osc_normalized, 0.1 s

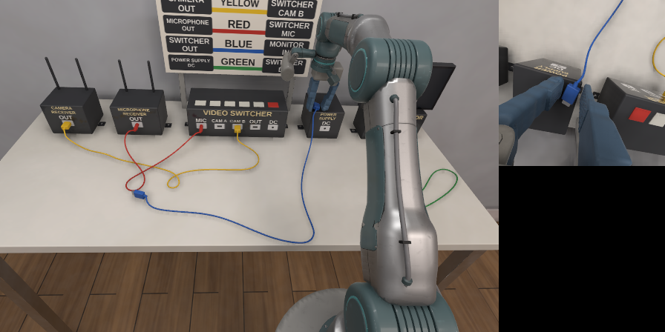R 685 230 121, 0 4 -100, -35 94 4, 32. Base. Camera -204 184 637, 71 19 -68, 31 -95 5

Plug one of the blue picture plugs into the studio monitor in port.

[-0.005, -0.001, 0.001, 0.007, -0.037, -0.007, 0.29, 0.000, 0.000, 0.000]
